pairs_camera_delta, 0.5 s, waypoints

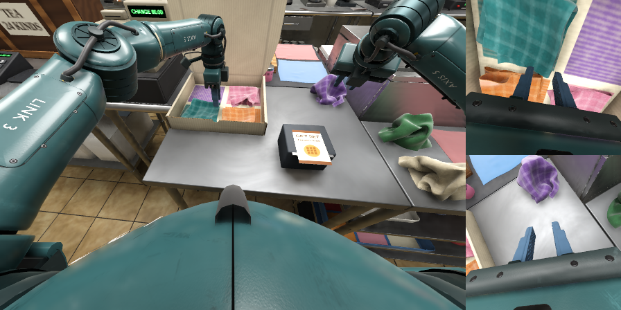R 319 -203 439, 28 2 96, 90 34 -27, 30. L -60 -206 579, 0 62 79, 10 -78 61, 34. Base. Head 0 52. Camera 377, 0 -62 -79

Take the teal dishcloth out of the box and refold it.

R: position x=+0 y=+0 z=+0 | L: position x=-1 y=+12 z=+14 rotation rx=+0.0 ry=+0.1 rz=+0.1 | base forward=+0 left=+0 turn_left=+0.0 | head pan=-0.2 tilt=-0.1
